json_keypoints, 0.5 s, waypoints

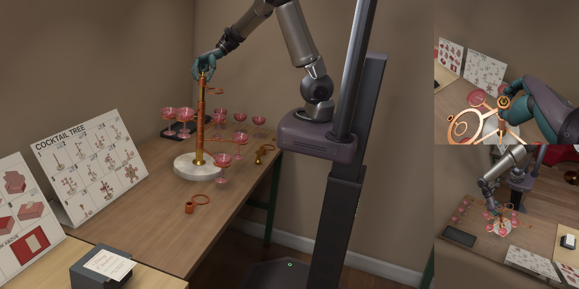R 507 5 403, -13 51 -85, 97 25 0, 23, tips 15 25 124, 25 63 126, 6 64 124, -10 43 55, -22 42 51. Base. Camera -152 1326 775, 37 -84 -41, -90 -42 6
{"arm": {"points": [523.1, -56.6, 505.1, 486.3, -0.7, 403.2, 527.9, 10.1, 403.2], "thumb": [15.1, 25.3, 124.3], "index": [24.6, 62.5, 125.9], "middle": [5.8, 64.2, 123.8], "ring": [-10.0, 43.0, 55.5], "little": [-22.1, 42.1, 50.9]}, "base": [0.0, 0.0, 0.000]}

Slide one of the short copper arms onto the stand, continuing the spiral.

{"arm": {"points": [521.6, -56.8, 487.9, 491.8, 1.0, 386.1, 519.2, 8.1, 386.1], "thumb": [20.4, 57.0, 113.1], "index": [20.4, 40.7, 116.9], "middle": [5.3, 54.1, 119.8], "ring": [-10.1, 43.2, 55.2], "little": [-21.7, 42.1, 50.9]}, "base": [0.0, 0.1, 0.001]}
